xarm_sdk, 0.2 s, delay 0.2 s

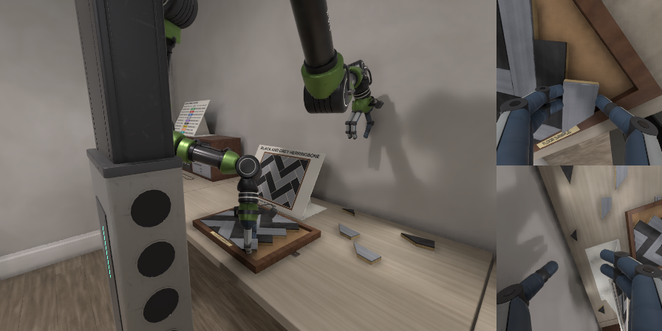R 713 -45 1150, -3 2 -100, -98 20 3, 60, tips 0 -39 145, 12 38 147, -12 38 147. L 202 22 838, 16 16 -97, -68 -70 -23, 43, tips 0 31 145, 12 -29 146, -12 -29 146. Base. Camera -217 -501 1235, 61 76 -21, 78 -62 -1
right.set_servo_cartesian([713.1, -44.9, 1149.9, 178.3, 0.6, -101.6])
right.set_gripper_position(406)
right.move_thumb(0.0, -39.5, 145.3)
right.move_index(11.5, 37.8, 146.8)
right.move_middle(-11.5, 37.8, 146.6)
left.set_servo_cartesian([201.7, 22.3, 838.2, -166.8, -0.1, -44.0])
left.set_gripper_position(289)
left.move_thumb(0.0, 30.8, 145.4)
left.move_index(11.5, -29.2, 145.6)
left.move_middle(-11.5, -29.2, 146.4)
base.move(0.0, 0.0, 0.0)

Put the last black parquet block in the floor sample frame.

right.set_servo_cartesian([713.1, -44.9, 1149.9, 178.3, 0.5, -101.6])
right.set_gripper_position(407)
right.move_index(11.5, 38.2, 146.8)
right.move_middle(-11.5, 38.2, 146.6)
left.set_servo_cartesian([201.8, 22.1, 838.3, -166.8, -0.1, -44.0])
left.set_gripper_position(324)
left.move_thumb(0.0, 34.2, 145.7)
left.move_index(11.5, -32.2, 145.8)
left.move_middle(-11.5, -32.6, 146.6)
base.move(0.0, -0.1, 0.0)
